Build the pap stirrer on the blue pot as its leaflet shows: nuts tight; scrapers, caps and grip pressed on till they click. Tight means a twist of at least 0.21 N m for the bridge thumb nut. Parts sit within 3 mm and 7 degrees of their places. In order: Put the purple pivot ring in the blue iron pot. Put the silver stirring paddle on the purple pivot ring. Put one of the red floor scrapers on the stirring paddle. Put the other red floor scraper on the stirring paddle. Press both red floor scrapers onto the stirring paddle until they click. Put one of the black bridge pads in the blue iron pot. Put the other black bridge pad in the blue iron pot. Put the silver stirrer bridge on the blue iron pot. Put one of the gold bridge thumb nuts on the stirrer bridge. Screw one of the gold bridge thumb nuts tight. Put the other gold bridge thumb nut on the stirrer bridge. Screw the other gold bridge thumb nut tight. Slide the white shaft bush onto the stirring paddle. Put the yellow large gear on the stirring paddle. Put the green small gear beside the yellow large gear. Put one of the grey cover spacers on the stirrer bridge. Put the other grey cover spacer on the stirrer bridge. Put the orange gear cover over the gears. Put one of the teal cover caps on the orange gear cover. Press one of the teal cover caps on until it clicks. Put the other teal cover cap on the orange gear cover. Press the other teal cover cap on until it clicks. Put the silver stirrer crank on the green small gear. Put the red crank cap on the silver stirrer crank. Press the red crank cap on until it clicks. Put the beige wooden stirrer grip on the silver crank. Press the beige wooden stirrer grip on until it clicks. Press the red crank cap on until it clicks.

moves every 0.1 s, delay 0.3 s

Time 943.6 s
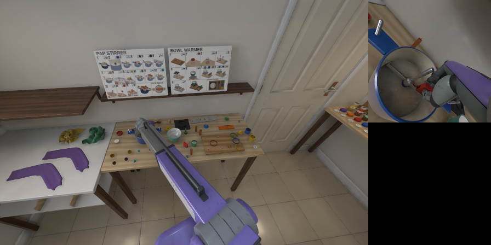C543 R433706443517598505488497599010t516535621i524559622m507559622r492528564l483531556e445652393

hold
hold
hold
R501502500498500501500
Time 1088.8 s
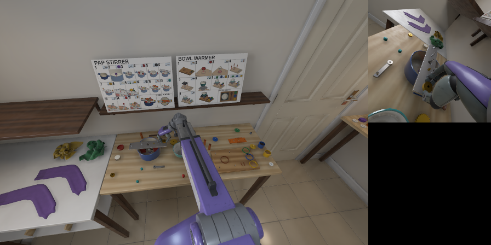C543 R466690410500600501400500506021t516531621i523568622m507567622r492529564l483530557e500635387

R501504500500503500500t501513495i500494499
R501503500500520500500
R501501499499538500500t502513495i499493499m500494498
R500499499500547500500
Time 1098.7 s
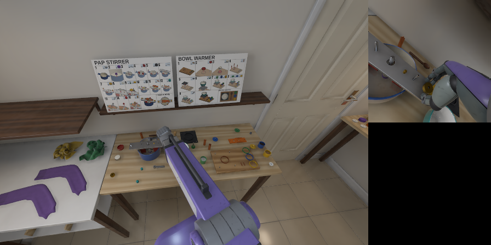C543 R466691409502600499477501597029t515525622i524569623m506570622r492531578l482532570e484636361

R501498501500449502500
R501498501500449502500
R501499501499449501500
R500499500499449501500
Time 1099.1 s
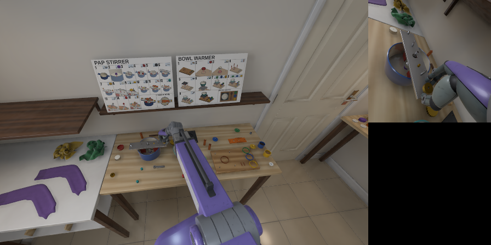C543 R466691410501600500418501558029t515525622i524569623m506570622r492531578l482532570e496636371

R500499500499449501500
R501498500499463501500
Rm500501501
R500499500499496500500
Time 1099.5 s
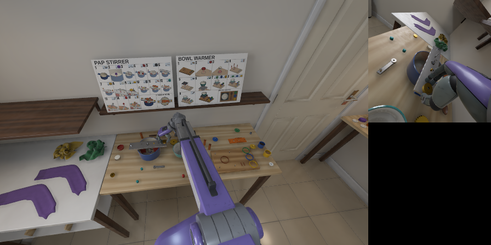C543 R465691410501600501401501489029t515525622i524569623m506570622r492531578l482532570e499637390

hold
hold
hold
Rt500503500i499497500m500498500
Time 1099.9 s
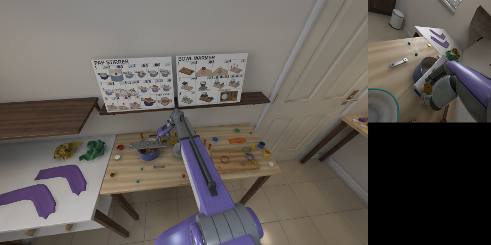C543 R465691410500600500406500465029t515525622i524569623m506570623r492531578l482532570e496637399

Rt500505500i499495500m500495500
Ri500494500m500495500
Rt499500500i500495500m500495500
Rt500504498i500498499m500499499
Rt501510497i499496499m500497498r500500497l501500498
Rt502516495i499493498m500494497r500499496l501499496
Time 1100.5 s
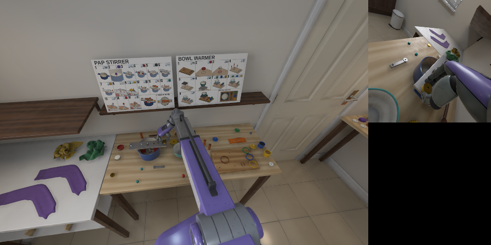C543 R465691410500600500406500465023t515528622i524566623m506566623r492531578l482532570e496637399

Rr500499496l502499496
R501499499500506500500t501515495i499492498m500494498r500499496l502499496
R501499499500524500500r500499496l501500496
R501499499500541500500r500499496l501499496
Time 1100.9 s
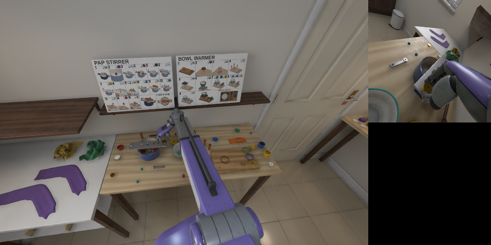C543 R465691410500600500406500465020t515529622i524564623m506564622r492530575l483531567e496637399

R500499499501549500500t503515495r500499496l501499496
R500499499501550500500r500499496l501500497
R500499499501551500500r500499496
R500499499501551500500r500499496l500501498
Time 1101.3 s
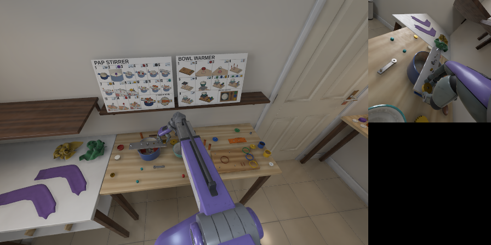C543 R466691410500600499400500505020t514530621i524564623m506564622r492529571l484530562e499637391

R500499499501551500500
R500499499501551500500i498492498r500500496l500500498
R500499499501550500500
R500499499501548499500
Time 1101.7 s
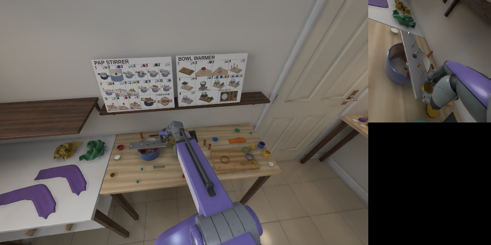C543 R466691410500600499429501570020t514530621i524564623m506564622r492528567l484531558e497636372

R500499499501549499500t505514496i498491498r499501498
R500499499501550499500
R500499499500551499500
R500499500500551499500
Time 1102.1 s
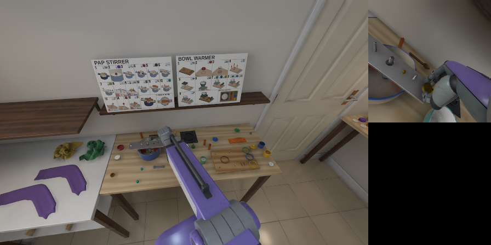C543 R466691410499600499493501600020t514530621i524565623m506565622r492528565l483530556e485636361

R500499500500551499500
R500499500500547498500
R500499500499529498500
R500499500499510499500
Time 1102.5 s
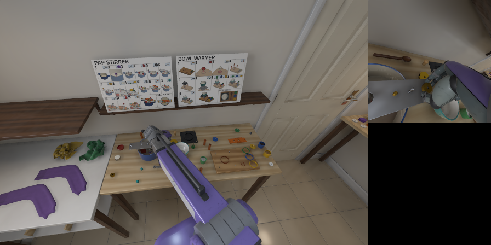C543 R466691409499600500561501579020t516530621i524566623m506564622r492529565l483531556e468636364

hold
hold
Rt502509497i499492498m500496498
Rt501503500i500498500m500499500r500500499
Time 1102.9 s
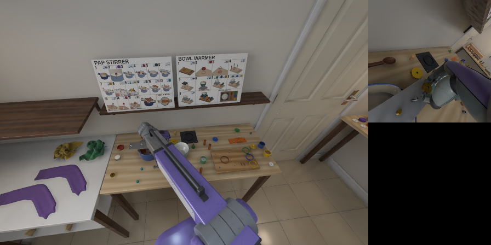C543 R465691409500600500584500554020t516530622i524566623m506564622r492529565l483531556e458637371

Rt500499500i500501500m500501500r500500501
Rr499500500
Rt500499500i500501500m500501500r500500499
Rt500499500r500500499
Rt500497500i500503500m500503500
hold
Rm500503500
Rm500501500r500500503l500500505
R501499500500496500500t500499500
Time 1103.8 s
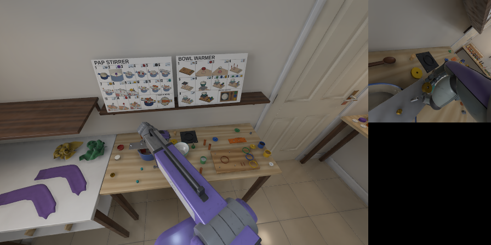C543 R465691409500600500584500554027t515527622i524569623m506568623r492528565l483530556e458637371

R501499500500478500500r499502508l499501510
R501499499500460501500r499502507l499501506
R502499498500451501500r500501505
R502499499501450501500i500499500r500501503l500501502
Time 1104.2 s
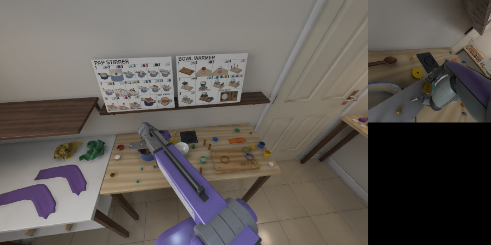C543 R465691410500600499581500559030t515526622i524571623m506570623r492528569l483530560e459637371

R501499500501449501500r500501503l500501505
R501498500501449501500l500501505
R501498500501451501500
R502498500500452501500
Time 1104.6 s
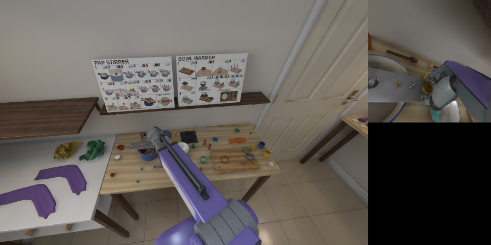C543 R466691409501600499525501597030t515525622i524570623m506570623r492530576l482531566e473636362

R502499500500450501500
R501499500500450502500
R501499501500449502500
R500498501500449502500
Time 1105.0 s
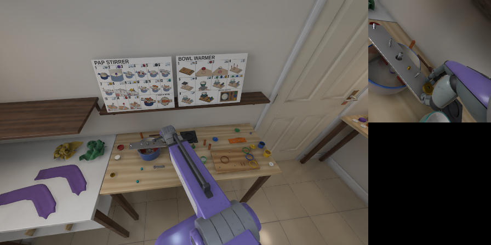C543 R466691410502600499455502589029t515525622i524570623m506570623r491531578l482532570e488636363

R500498501500450502500
R500499500499450501500
R501499500499449501500
R500498500499452501500
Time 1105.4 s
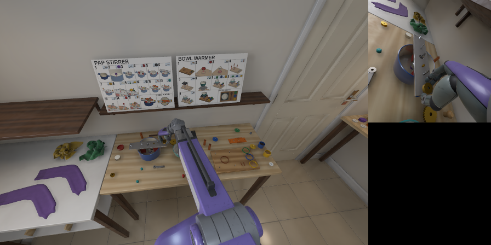C543 R466691410501600501407501536029t515525622i524570623m506570623r491531578l482532570e498636377

R501498501499469501500
R501499500499488500500
Rm500501500
R500499499499500500500
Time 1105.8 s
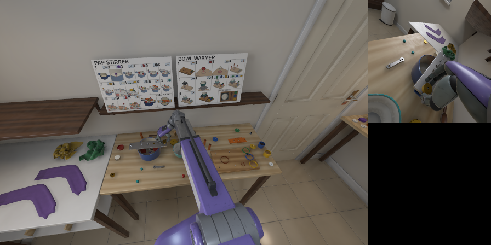C543 R465691410500600501405500470029t515525622i524570623m506569623r491531578l482532570e497637395

R500499500t500501500i500496500m500499500
Rt500505500i500493499m500496500
Ri500493499
Rt500499500m500496500
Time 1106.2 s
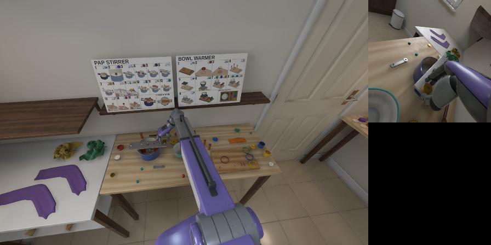C543 R465691410500600500406500465029t515525622i524570623m506569623r491531578l482532570e496637399

Rt500499500i499501500m500496500
Rt500504499i499500500m500499500
Rt501511498i499497500m500498499r500499497l501500499
Rt501515496i499494499m500496498r500499496l502499496
R501499499500503500500t501511497i499495499r500499496
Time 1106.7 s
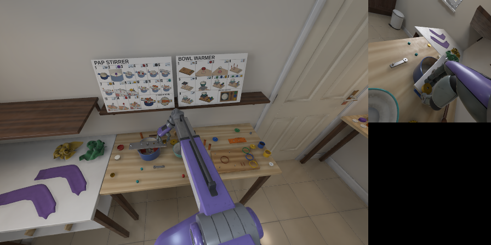C543 R465691410500600500406500465024t515526622i524565623m506564623r491531578l482532570e496637399

R500499499500520500500t501511497i499494499m500495498r500499496l502499496
R500499499500539500500r500499496l501499496
R500499499500549500500t502512497i499493499r500499496l501499496
R501499499501551500500t502514496m500494498r500499496l501499496
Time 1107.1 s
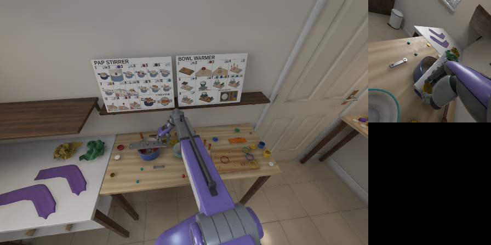C543 R465691410500600500405500470021t515529622i523564623m506564622r492530575l483531566e497637399

R501499499501551500500t503516495i499493498r500499496l501500497
R501499499501551500500m500493498r500499496
R500499499501551500500i499492498r500499496l500501498
R500499498501551500500r500499496
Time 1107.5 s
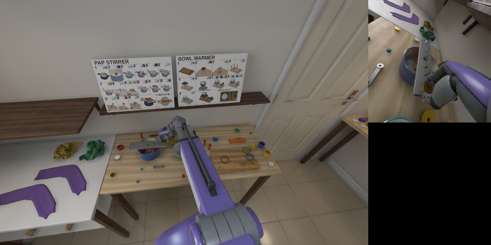C543 R466691410501600499407501537020t514529622i523564623m506564622r492529571l484530561e499636382

R500499498501549500500r500500496l500501498
R500499499501548499500
R500500499501549499500
R500500500501550499500t504514496i498490498m499492497r500501497
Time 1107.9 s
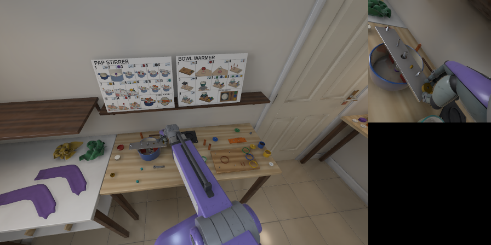C543 R466691410500600499456501590020t514530622i524564623m507565623r492528567l483531558e492636366

R499499500500551499500
R500499500500551499500
R500500500500551499500
R500499500500549499500
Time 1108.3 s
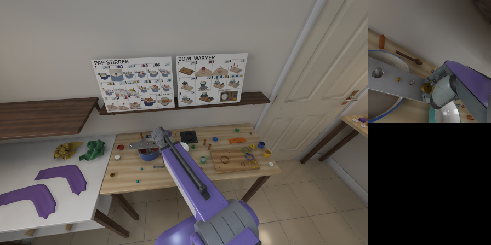C543 R466691410499600499525501597020t514530622i524564623m506564623r492529565l483531557e478636361

R500499500500532499500
R500499500499514499500
R500499499499503499500
hold
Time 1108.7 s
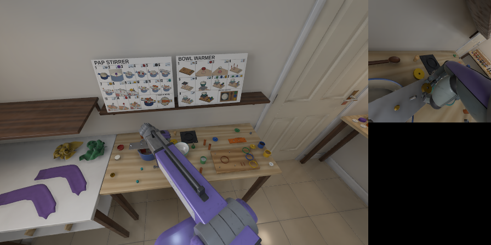C543 R465691410499600500581501558020t515529622i523564623m506564623r492529564l483531556e461636369

Rt503512496i499492498m500494498
Rt501504499i500497499m500498499r500500499
Rt500499500i499500500m500501500r500500501
Ri499500500r499500500
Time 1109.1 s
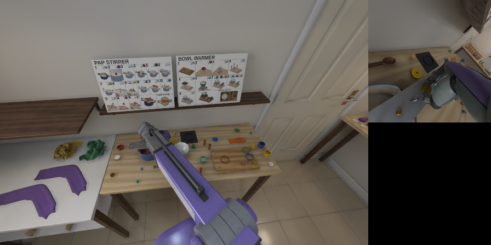C543 R465691409500600500584500554020t515530622i523565623m506564623r492529564l483531556e458637371

Rt500499500i499500500r500500499
Rt500499500i500501500m500500499r500500499
Rt500497500i500502500m500502500
Rt500496500i500505500m500505500r500500503l500500502
Ri500504500m500505500l500499506
Rt501499500i501502500m500502500r499501509l499500507
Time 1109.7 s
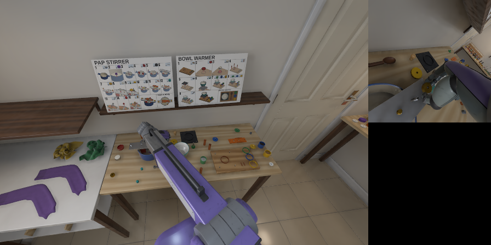C543 R465691409500600500584500554024t514528622i523568623m506566623r492529565l483531557e458637371

R501499500500498500500i501499500l499501510
R501500500500482500500
R502500500500463501500r500501503l500501506
R502499499500452501500r500501503l500501502
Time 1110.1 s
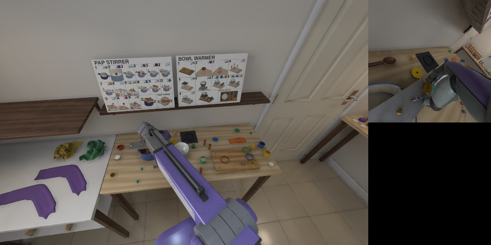C543 R465691409500600500584500554032t515525622i524571623m506571623r492529571l482531563e458637371

R501498499500449501500l500501502
R501498499501449501500l500501502
R501498499501449501500r500501501
R502498500501450501500
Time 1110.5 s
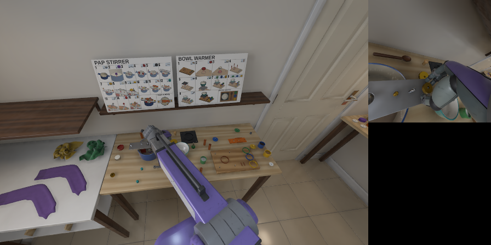C543 R465691409500600498545501589030t515525622i524570623m506570623r492531577l482532569e467636364

R501499500501451501500
R501499500501451502500
R501499500500450502500
R502498501500450502500
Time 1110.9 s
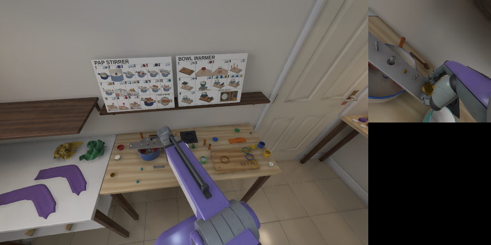C543 R466691410501600499475501597030t515525622i524570623m506570623r492532578l481532570e484636361

R501498501500449501500
R500498501500449501500
R500499501499448501500
R501499500499449501500
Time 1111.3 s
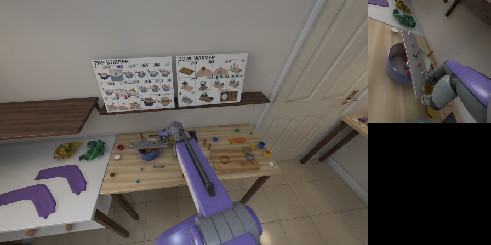C543 R466691410501600500418501557030t515525622i524570623m506570623r492532578l481532570e496636371

R501499500499451501500
R501498500499465501500
hold
R500499499499497500500m501500500
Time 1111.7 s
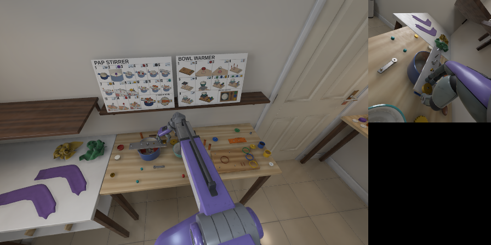C543 R465691410501600501401501487030t515525622i524570623m506570623r492532578l481532570e499637390

hold
Rt500502500i500496500m500499500
R501500500t500505500i500492499m500496500
R501501500t500505500m500496500
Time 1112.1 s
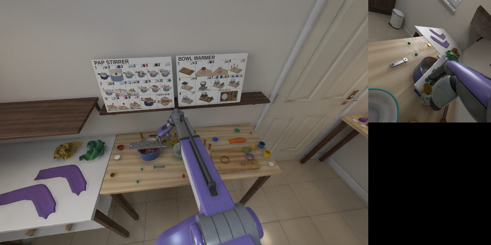C543 R465691410500600501406500465030t515525622i524570623m506569623r492532578l481532570e496637398

Rt500501500m500495500
Ri499500500m500495500
Rt500506498i499498500m500499499r500499499l501500500
Rt501513496i499496499m500497498r500499496l501499497
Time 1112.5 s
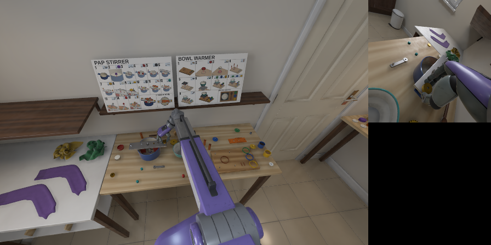C543 R465691410500600500406500465022t515528622i524564623m506566623r492532578l481532570e496637399

Ri499495499l502499496
Ri499495499m500496499r500499496
Rt500511497r500499496l502500496
R500499500500501500500i499494499r500499496l501499496
R500500500500516500500r500499496l501499496
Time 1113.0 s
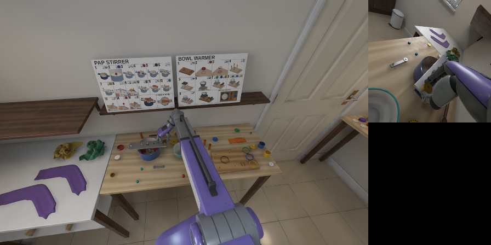C543 R465691410500600500406500466021t516529622i524564623m507565622r492531576l482532568e496637399

R500500499500536500500m499495498r500499496l501499496
R500499499500548500500t500513496i499494498r500499496l501500496
R500499500500550500500t501515496i499494499m499494498r500499496
R500500500501550500500t502516495i499493498r500499496l500500498
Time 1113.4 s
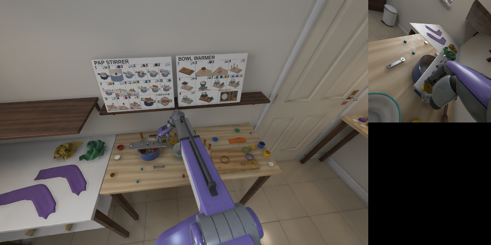C543 R465691410500600500402500480020t515529622i524563623m507565623r492529571l483530562e497637397

R500500500501550500500r500500496l500500498
R501499500501552500500
R501499500501550499500t503515495r500500497l500501499
R500500499501549499500
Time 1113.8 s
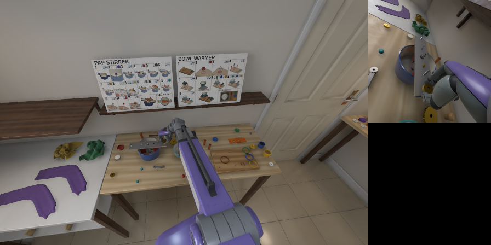C543 R465691410500600499414501550020t514529622i524563623m506565622r492528567l483530558e499637379

R500500499501549499500
R501499500501549499500m500493497r499501498
R501499500501550499500
R501500500501551499500
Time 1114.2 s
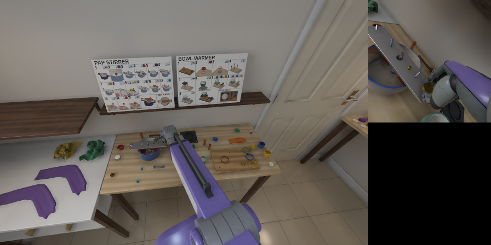C543 R466691410500600498468501595019t515530622i524563623m506565623r492528565l483531556e490636364

R501499500500552499500
R501499500500552498500
R501499500499551498500
R501499499499537499500
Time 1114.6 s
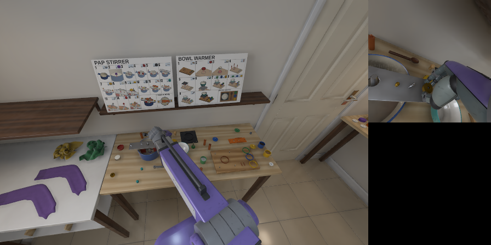C543 R466691410499600500539501592019t515530622i524564623m506565622r492529564l483531556e474636361

R501499499499517499500
R501499499
Rt501513496m500492497r500500499
Rt501512496m500493497
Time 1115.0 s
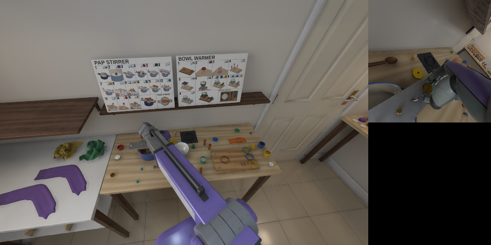C543 R465691409499600500584501554020t515530622i524564623m506565622r492529564l483531556e459637371

Rt500505498i499497499m500497499
Rt500499500i500501500m499500500r499500500
Rm500501500r499500500
Rm500501500r500500499
Rt500499500i500501500m500501500r500500499
Rt500498500i500502500m500502500r500500501l500500501
Rt500497500i500504500m500503500
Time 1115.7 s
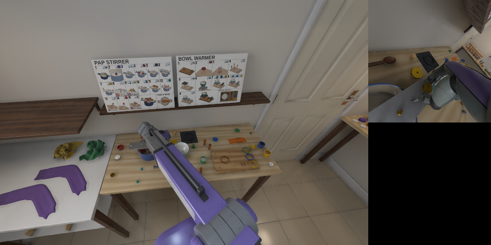C543 R465691409500600499584500554023t515528622i524566623m506567623r492529564l483531556e458637372

Ri500503500m500502500
Rr500500503l500500502
R501499500501499500500r500501505l500499506
R501499500500485500500r500501505l501499508
R501500499500466500500r500501504l500501506
R502500499500453501500r500501503l500501504
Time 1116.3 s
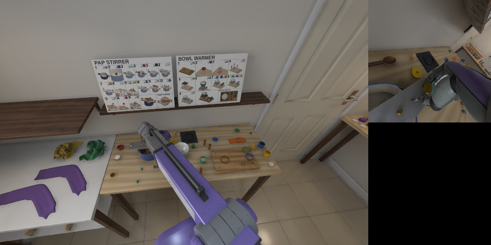C543 R465691409500600499584501554029t515526622i524569623m506570623r492529566l482531557e458637372

R501499499500450501500m501500500r500501503
R501498499501449501500r500501503l500501502
R501498499501449501500r500501503l500501502
R502498500501450501500r499501503l500501505
